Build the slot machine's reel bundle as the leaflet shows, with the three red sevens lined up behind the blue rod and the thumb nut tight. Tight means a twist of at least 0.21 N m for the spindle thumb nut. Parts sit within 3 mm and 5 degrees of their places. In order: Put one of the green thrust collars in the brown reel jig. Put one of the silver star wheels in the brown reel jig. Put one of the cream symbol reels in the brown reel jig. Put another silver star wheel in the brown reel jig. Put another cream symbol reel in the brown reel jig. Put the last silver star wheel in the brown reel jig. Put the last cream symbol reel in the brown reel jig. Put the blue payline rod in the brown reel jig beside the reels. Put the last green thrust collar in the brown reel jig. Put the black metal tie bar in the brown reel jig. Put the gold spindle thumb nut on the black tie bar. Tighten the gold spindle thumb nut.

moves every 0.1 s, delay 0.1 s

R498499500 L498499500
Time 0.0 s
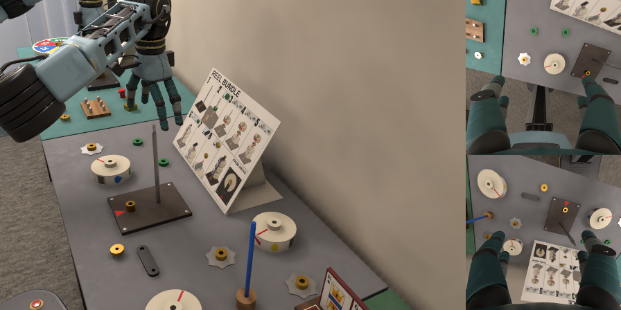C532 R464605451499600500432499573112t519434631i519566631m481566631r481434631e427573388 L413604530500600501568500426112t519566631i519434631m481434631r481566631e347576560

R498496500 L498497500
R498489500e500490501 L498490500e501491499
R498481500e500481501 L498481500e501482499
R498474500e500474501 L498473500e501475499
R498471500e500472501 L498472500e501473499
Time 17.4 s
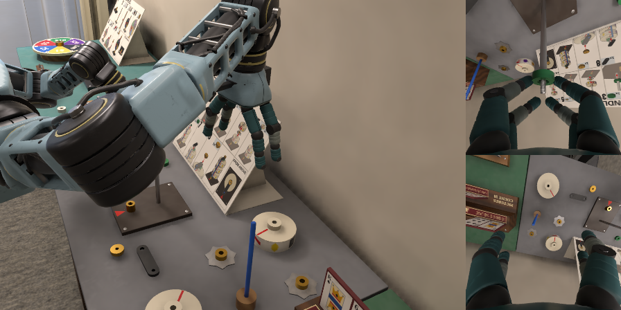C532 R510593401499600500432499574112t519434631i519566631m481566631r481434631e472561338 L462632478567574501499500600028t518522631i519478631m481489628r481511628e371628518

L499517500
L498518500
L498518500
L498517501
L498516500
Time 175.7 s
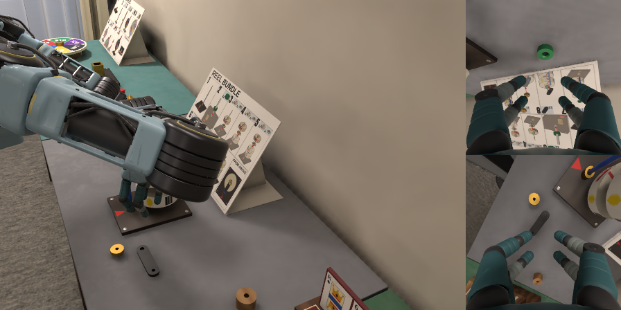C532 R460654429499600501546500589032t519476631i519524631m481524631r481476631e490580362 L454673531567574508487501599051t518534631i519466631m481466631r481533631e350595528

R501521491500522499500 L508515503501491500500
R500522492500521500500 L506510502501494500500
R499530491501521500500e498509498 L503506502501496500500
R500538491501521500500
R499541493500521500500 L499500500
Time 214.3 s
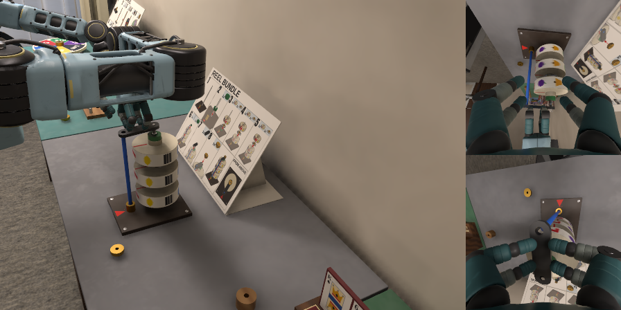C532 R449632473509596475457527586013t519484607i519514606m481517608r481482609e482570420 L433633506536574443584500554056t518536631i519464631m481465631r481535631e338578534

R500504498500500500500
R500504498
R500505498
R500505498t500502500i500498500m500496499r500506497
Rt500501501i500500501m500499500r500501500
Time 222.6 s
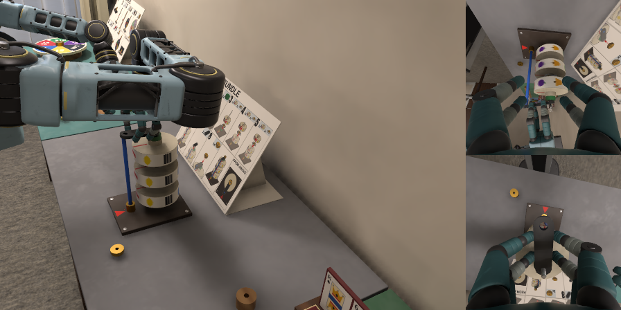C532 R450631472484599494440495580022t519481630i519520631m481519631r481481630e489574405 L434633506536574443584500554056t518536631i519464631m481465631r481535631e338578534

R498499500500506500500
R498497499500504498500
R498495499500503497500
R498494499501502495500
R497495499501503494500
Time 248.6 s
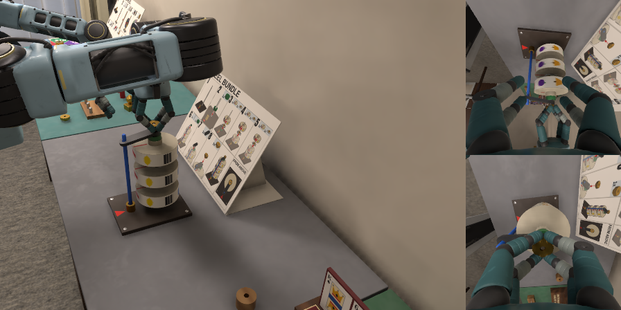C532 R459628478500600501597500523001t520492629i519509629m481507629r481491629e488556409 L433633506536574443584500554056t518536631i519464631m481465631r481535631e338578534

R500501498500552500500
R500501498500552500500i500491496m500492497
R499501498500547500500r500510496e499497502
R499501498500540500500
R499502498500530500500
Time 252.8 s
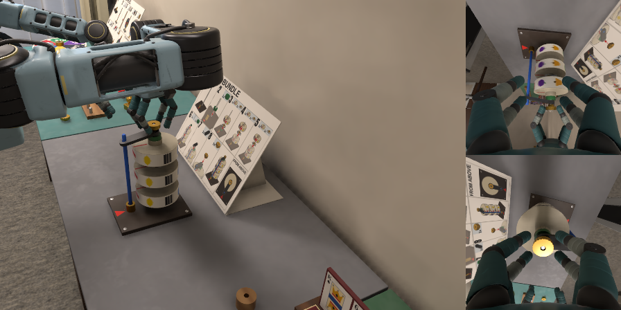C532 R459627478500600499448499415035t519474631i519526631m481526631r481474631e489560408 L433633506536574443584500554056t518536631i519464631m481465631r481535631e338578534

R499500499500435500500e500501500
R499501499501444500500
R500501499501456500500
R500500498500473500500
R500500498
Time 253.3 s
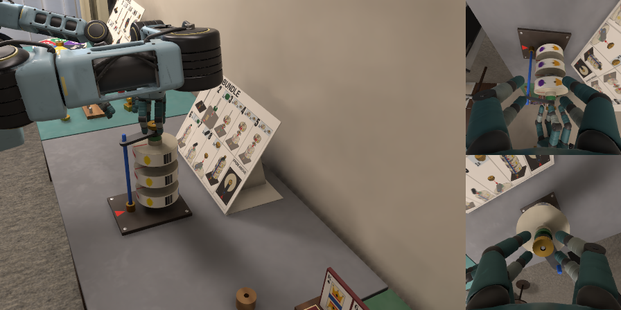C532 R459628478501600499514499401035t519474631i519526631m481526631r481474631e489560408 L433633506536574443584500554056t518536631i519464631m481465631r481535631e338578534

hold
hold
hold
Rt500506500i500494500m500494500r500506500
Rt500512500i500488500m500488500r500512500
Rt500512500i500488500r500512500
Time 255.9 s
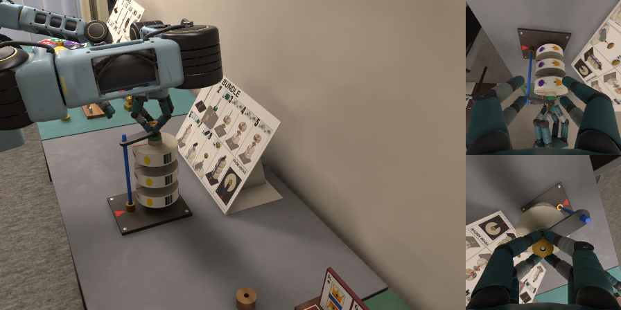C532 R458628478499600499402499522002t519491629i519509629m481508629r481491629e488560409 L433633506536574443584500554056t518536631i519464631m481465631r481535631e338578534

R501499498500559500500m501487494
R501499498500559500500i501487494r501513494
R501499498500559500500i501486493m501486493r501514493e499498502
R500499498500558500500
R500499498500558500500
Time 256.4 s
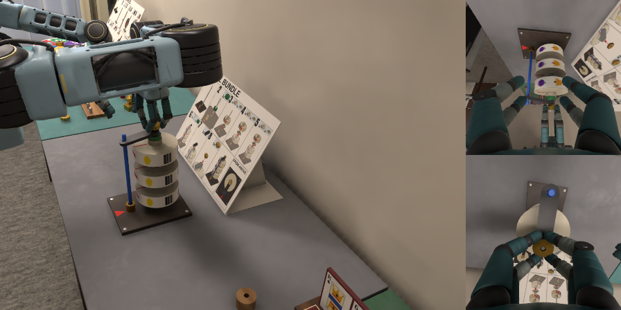C532 R459628478499600500463500593002t519491629i519509629m481509629r481491629e488559409 L433633506536574443584500554056t518536631i519464631m481465631r481535631e338578534

R500499498500558500500e499498501
R500499498500559500500
R500499498500559500500
R501499498501559500500e500498500
R501499498501559500500i501485493m501485492r501514493
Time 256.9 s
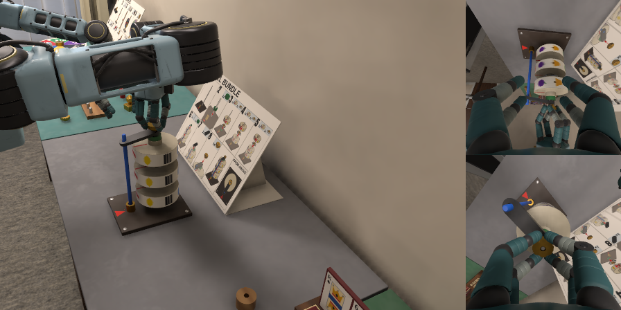C532 R459628479499600500540500592002t519491629i519509629m481509629r481491629e488558409 L433633506536574443584500554056t518536631i519464631m481465631r481535631e338578534

R500499498501559500500
R500500498500558500500e499497501
R500499498500558500500
R500499498500559500500
R500499498500559500500
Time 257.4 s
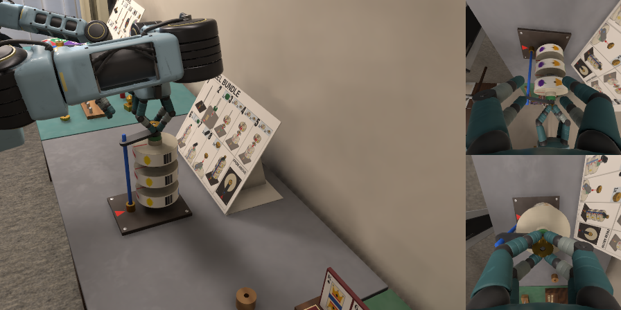C532 R459628478500600501596500528002t519490629i519508629m481508629r481491629e488557409 L433633506536574443584500554056t518536631i519464631m481465631r481535631e338578534

R500499498500559500500t499509496i501485493m501485492r501515493e499497501
R499500498500558500500
R499500498500557500500i501485493m501485492r501515493
R499499498500549500500i501486493m501485492r501515493
R500499498500538500500i501486493m501485492r501514493
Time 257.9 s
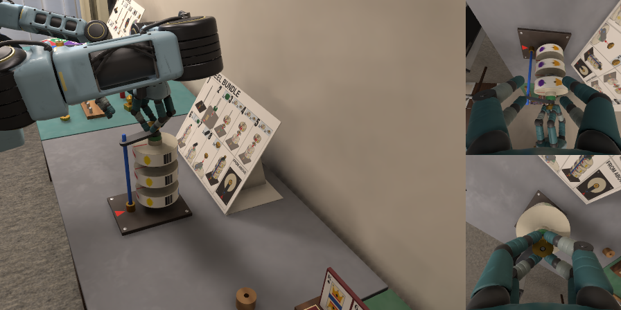C532 R459628478500600500581500441002t519490629i519508629m481508629r481491629e488556409 L433633506536574443584500554056t518536631i519464631m481465631r481535631e338578534

R500499499500523499500i501486493m501486492r501514493
Ri501486493m501486492r501514493
Ri501486493m501486492r501514493
Ri501486493m501486493r501514493
Ri502486493m501486493r502515493
Ri502486493m502485492r502515493
Rt499505498i501493497m501492497r501508497
Rt500499500i500499500m500500499r500499500
Rt500498500i500502500m500502500r500498500
R500499498t500496500i500504500m500504500r500496500
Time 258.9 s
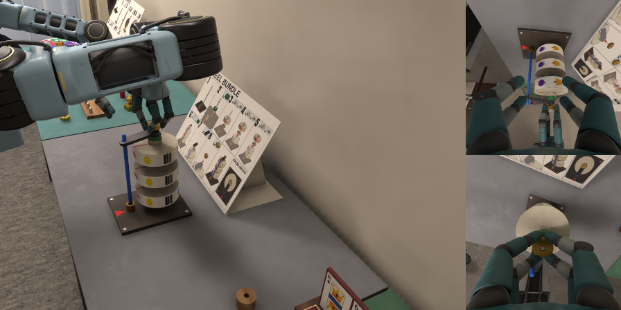C532 R459628478501600500572499430004t519489629i519510630m481509629r481489630e488556409 L433633506536574443584500554056t518536631i519464631m481465631r481535631e338578534

Rt500489500i500512500m500511501r500489500
Rt499485501i500517501m500516502r500485501
Rt499487502i500517501m500515502r500484501
Rt499494501i500508501m500508501r500492501
Rt500499501i500502501r500498501
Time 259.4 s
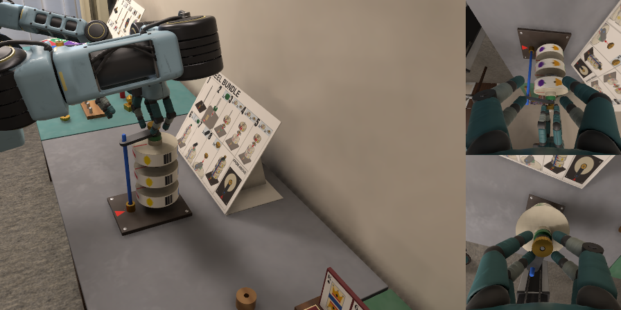C532 R459628478501600500572499430035t519474631i519526631m481524631r481475631e488556409 L433633506536574443584500554056t518536631i519464631m481465631r481535631e338578534

Rt500501500
R499499499
R499498499i500499500r500501500
R499498499500494500500e500497500
R500498498500483500500
R500499498500467500500
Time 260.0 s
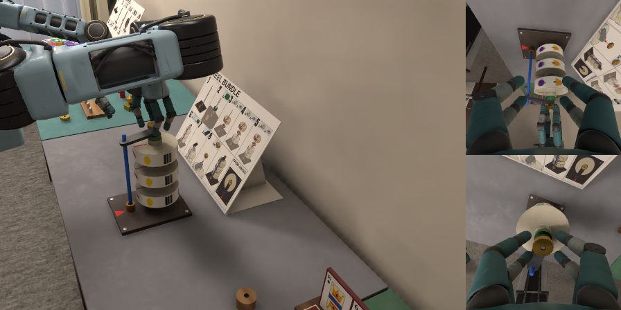C532 R459628478501600500580499439035t519474631i519526631m481526631r481474631e488555409 L433633506536574443584500554056t518536631i519464631m481465631r481535631e338578534

R500500498500451500500
R500500499500441501500e500503500
R500499499500436501500
R500499499500434500500
R500499499500433500500e501502499
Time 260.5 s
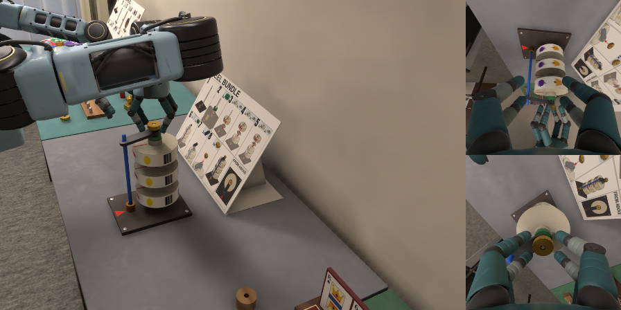C532 R459628478500600501599499514035t519474631i519526631m481526631r481474631e488557409 L433633506536574443584500554056t518536631i519464631m481465631r481535631e338578534

R500500499500433500500
R500500499500433500500
R500500498500433500500e500503501
R500500498500433500500
R500499499500433501500
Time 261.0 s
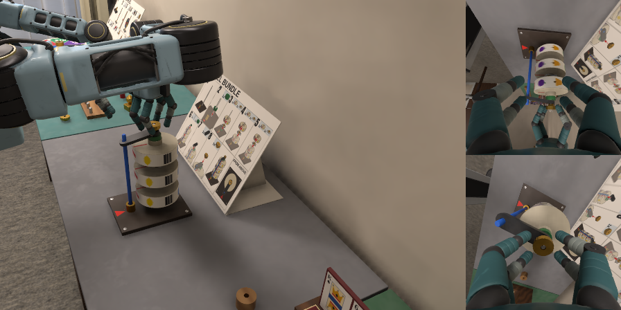C532 R459628478500600501540499591035t519474631i519526631m481526631r481474631e488558409 L433633506536574443584500554056t518536631i519464631m481465631r481535631e338578534

R500499499500434501500e500502500
R500500499500434500500
R499500498500433500500
R499500498500433500500e500501500
R499500498500433500500
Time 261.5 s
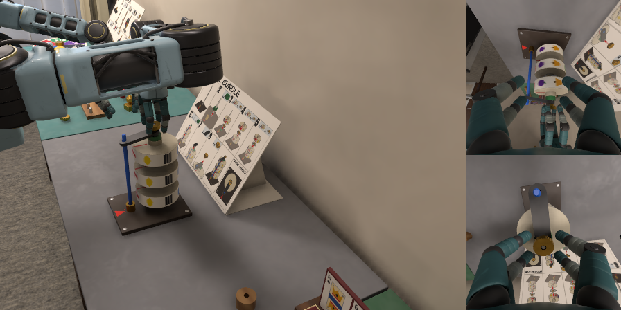C532 R459628478499600500445500583035t519474631i519526631m481526631r481474631e488559409 L433633506536574443584500554056t518536631i519464631m481465631r481535631e338578534

R499500499500434500500
R499500499500434500500e500503501
R500500499500433500500
R500499499500433500500e500500500
R500499499500433500500
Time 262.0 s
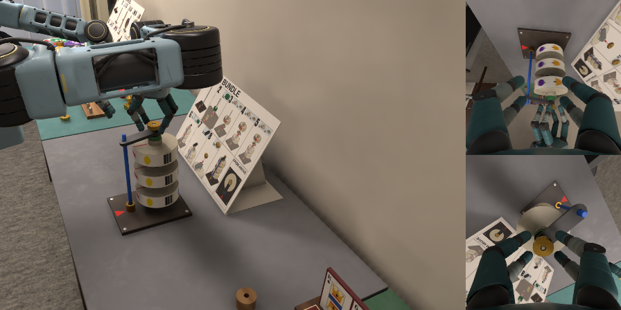C532 R459628478499600499400499498035t519474631i519526631m481526631r481474631e489560409 L433633506536574443584500554056t518536631i519464631m481465631r481535631e338578534

R499499498500433500500
R500499498501433500500e500500500
R500500498501434500500
R500500498500434500500
R500500498500434500500
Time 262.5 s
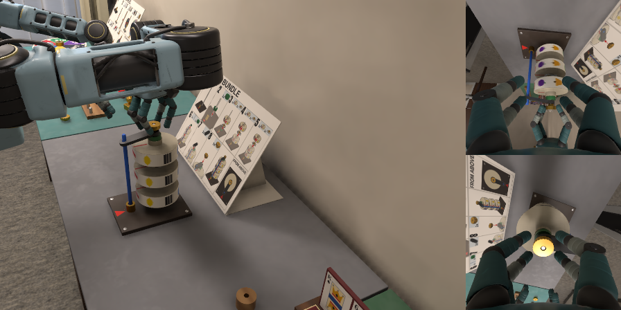C532 R459628478500600499456499410035t519474631i519526631m481526631r481474631e489560409 L433633506536574443584500554056t518536631i519464631m481465631r481535631e338578534

R500500498500439500500e500501500
R500501498500449500500
R499500498501464500500
R499500499
R500500499500492500500
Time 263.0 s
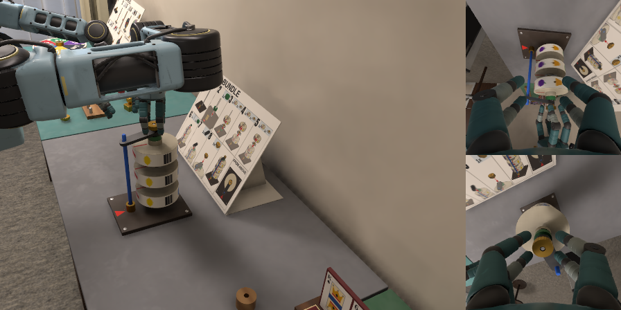C532 R459628478501600500515500401035t519474631i519526631m481526631r481474631e489561408 L433633506536574443584500554056t518536631i519464631m481465631r481535631e338578534

R500500499500498500500
hold
hold
Rt500512500i500488500m500489500r500512500
hold
Rt500512500i500487500m500489500r500513500
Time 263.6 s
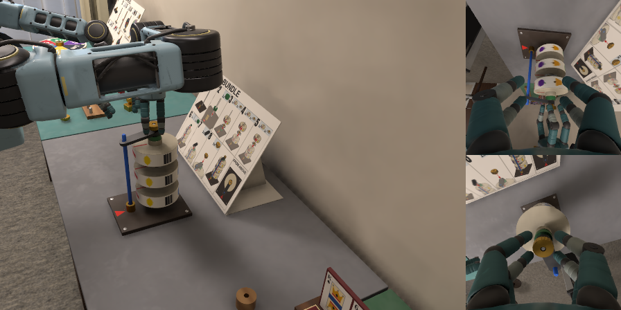C532 R459628478501600499516499401020t519482631i519519631m481519631r481481631e489561408 L433633506536574443584500554056t518536631i519464631m481465631r481535631e338578534

Ri500494500m500495500r500506500
Ri500496500m500495500r500504500
Rt500503498i500494497m500495498r500506497
Rt500508496i500486493m500487495r500515493
Rt500511495i500482491m500484493r500518491
R500499498500505500500t500507497i500488495m500489495r500513494
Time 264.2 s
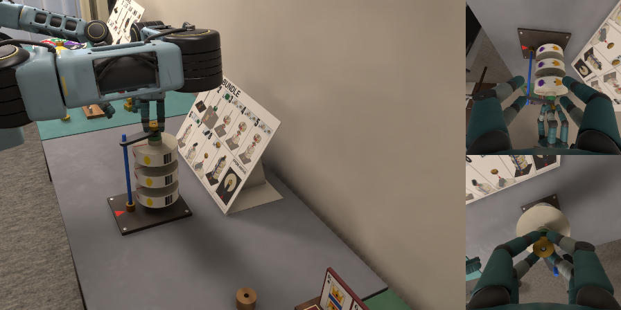C532 R459628478501600499515499401004t519490630i519510630m481511630r481489630e489561408 L433633506536574443584500554056t518536631i519464631m481465631r481535631e338578534

R500498498500515500500i500490496m500491496r500511496
R500498498500528500500
R500498498500542500500r500510496e499497502
R500499498500552500500i500491496m500492496
R500499498500557500500t499506498i500489496m500491496r500512495
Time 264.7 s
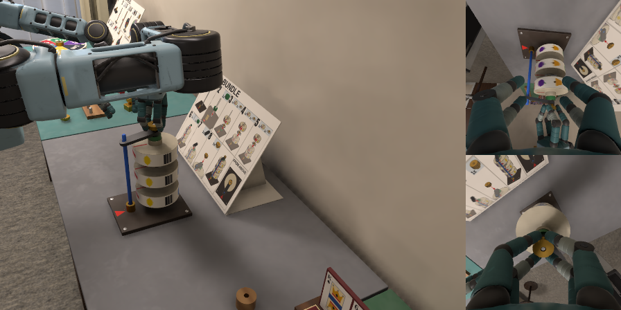C532 R459628478500600499479499402004t519490630i519510630m481511630r481490630e489561408 L433633506536574443584500554056t518536631i519464631m481465631r481535631e338578534

R500499498500558500500t499507497i500488495m500489495r500513494
R500498498500559499500t499508497i500487494m500488494r500514493e499496501
R500498498500559499500m500488495
R499498498500559500500i500488495r500513494
R500498498500558500500m500489495
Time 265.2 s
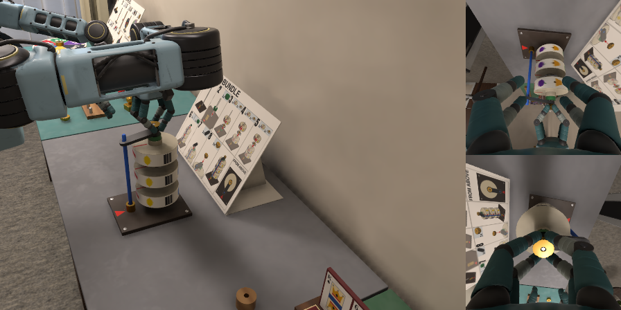C532 R459629478500600499412500453003t519490630i519510630m481510630r481490630e489560409 L433633506536574443584500554056t518536631i519464631m481465631r481535631e338578534

R500499499500558500500t500507497i500489495r500512495e499499502
R500499499500559500500t500506498m500490496r500511496
R500499499500559500500i500490496m500491496r500510496
R500499499501559500500t499505498e500498500
R500499499500558500500i500491497m500493497r500509496
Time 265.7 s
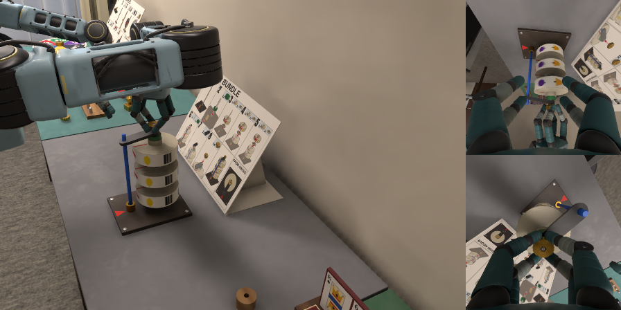C532 R459629478499600499411500547003t519490630i519510630m481511630r481490630e488560409 L433633506536574443584500554056t518536631i519464631m481465631r481535631e338578534

R500499499500558500500t499504499i500492497r500508497
R500499499500559500500i500493497m500494498r500507497
R500499499501559500500t499503499m500495498e500498500
R500499499501559500500i500494498r500506498
R501500499500559500500t500503499i500496498m500497499r500505498
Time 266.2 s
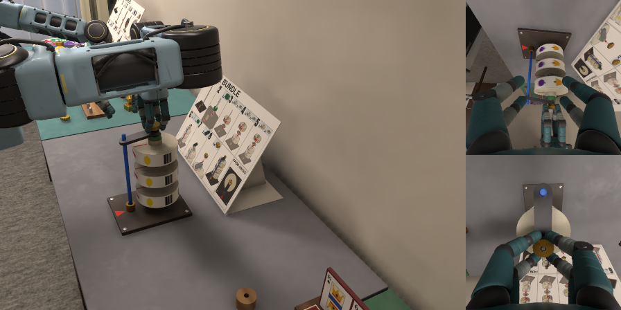C532 R459628478499600500479499598005t519489631i519510630m481511630r481490631e488559409 L433633506536574443584500554056t518536631i519464631m481465631r481535631e338578534

R501500499500559500500t500503499i500497499r500504498e499498501
R501500499500559500500t500502499m500498499
R501500498500558500500
R501500498500558500500e500497500
R501500498500558500500t499504499i500495498m500496499r500506498
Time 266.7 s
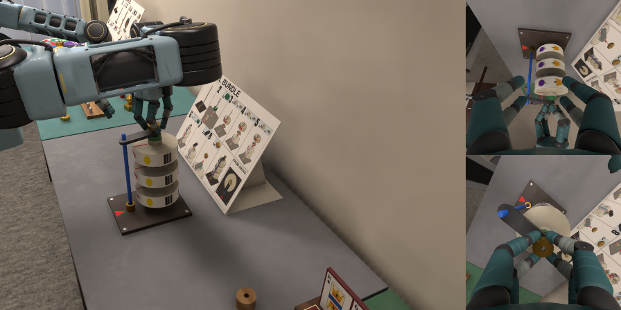C532 R459629479499600501555500583005t519489631i519511631m481511630r481489630e488558409 L433633506536574443584500554056t518536631i519464631m481465631r481535631e338578534

R501500498500559500500t499505498i500493497m500494498r500508497
R501500498500559500500
R501500498500559500500e499497501
R501500497500559499500i500494498m500495498
R500500497500559499500
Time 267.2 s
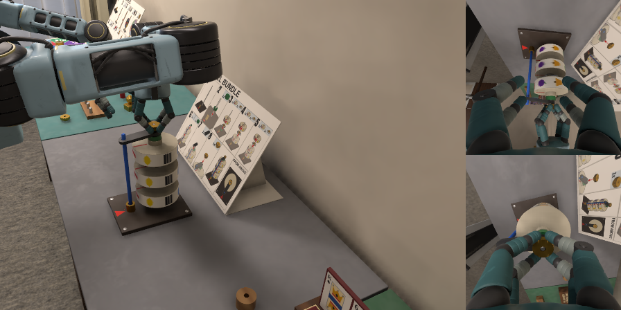C532 R459629478500600501599500510004t519489630i519510630m481511630r481489630e488557409 L433633506536574443584500554056t518536631i519464631m481465631r481535631e338578534

R500499497500559500500
R500499498500553500500e499497501
R500499498500544500500
R500499498500530500500
R500499498500516500500
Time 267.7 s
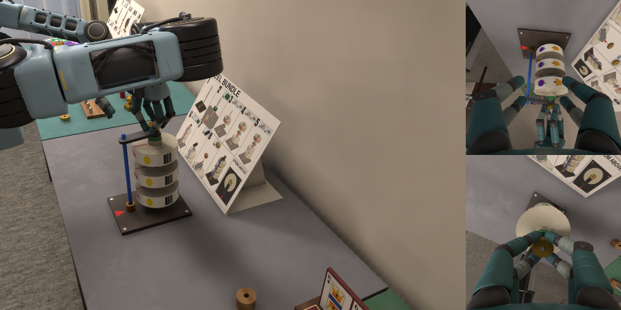C532 R459629478501600500578499437004t519490630i519510630m481511630r481489630e488556409 L433633506536574443584500554056t518536631i519464631m481465631r481535631e338578534

Rt499503499i501496499m501497499r501505498
Rt499502499i501498499m501499499r501504498
Rr501504499
Ri501497498m501497499r501505498
Rt500502499i500498499m500498499r500503499 Lt500495500i500505500m500505500r500495500
Rt500501500i500499500m500499500r500501500 L500499497500499500500
